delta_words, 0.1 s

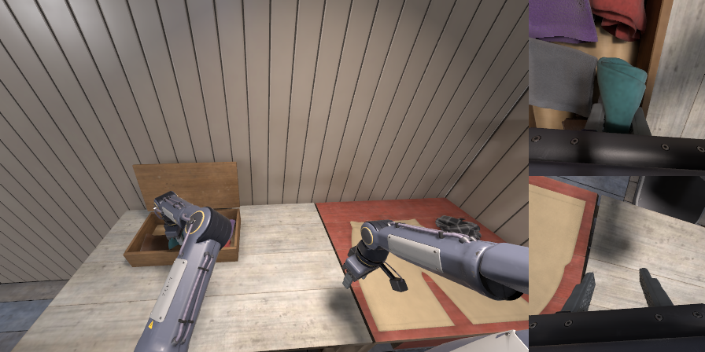R 289 589 282, 0 100 0, -91 0 -41, 59. L -364 676 494, 0 100 0, 7 0 -100, 24. Base. Camera 795, 0 56 83, 100 0 0

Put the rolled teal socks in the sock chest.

L down 28 tipaway 0 close 3 B500500500
